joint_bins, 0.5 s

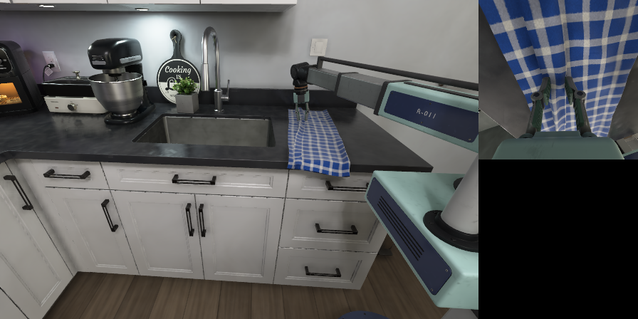R joints -23 91 168 168 -9 -96 35, 777 268 934, -2 -18 -98, -22 -96 18, 28. Torso joints 656. Base. Camera -343 532 1314, 87 5 -50, 6 -100 1

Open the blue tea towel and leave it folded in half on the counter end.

119 125 139 139 96 104 130 77 128 128 128 128
